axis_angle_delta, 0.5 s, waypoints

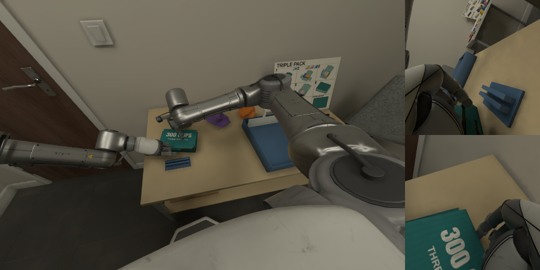R 593 -64 53, -25 -6 -97, 95 19 -26, 59, tips 10 0 133, 16 103 135, 7 47 81, -11 43 71. L 500 8 38, 18 -53 -83, 58 74 -35, 50, tips 11 -6 134, 16 -97 136, 7 -47 80, -11 -44 71. Base. Camera 127 -27 587, 59 -23 -78, -36 -93 0

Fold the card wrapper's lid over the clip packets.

right position: -0.2 0.1 -0.5; rotation: 0.22 -0.96 0.14 3.6; gripper: 5.5; thumb: 0.0 0.0 0.1; index: 0.1 -0.6 0.1; middle: 0.0 0.0 0.0; ring: 0.0 0.1 0.0
left position: 0.1 -0.1 0.0; rotation: -0.28 -0.62 -0.73 0.2; gripper: 5.0; thumb: 0.0 0.0 0.0; index: 0.0 0.1 0.0; middle: 0.0 0.0 0.1; ring: 0.0 0.0 0.1
base: 0.0 0.0 0.0
